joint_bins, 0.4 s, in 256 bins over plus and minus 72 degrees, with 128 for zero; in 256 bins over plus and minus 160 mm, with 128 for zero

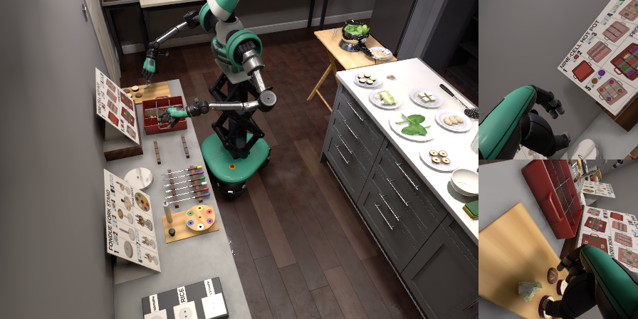R joints 17 66 -31 102 89 -40 -79, 489 -293 89, 48 -9 -87, 21 98 1, 35, tips 15 12 124, 15 81 126, 7 44 74, -10 41 66, -21 39 59. L joints -9 58 6 114 42 -19 2, 541 348 234, 67 0 -74, -70 34 -63, 31, tips 15 -24 124, 23 -70 125, 6 -70 125, -10 -40 66, -22 -38 59. Torso joints 331. Base. Camera 767 1719 1435, -29 -61 -74, -90 43 0

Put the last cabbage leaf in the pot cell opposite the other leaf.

127 129 129 127 132 128 122 94 128 128 128 128 128 128 128 128 128 128 128 128 128 128 128 128 128 128 128 128 128 128 83 128 128 128 128 128 128 128 128 128 128 128 128 128 128 128 128 128 128 128
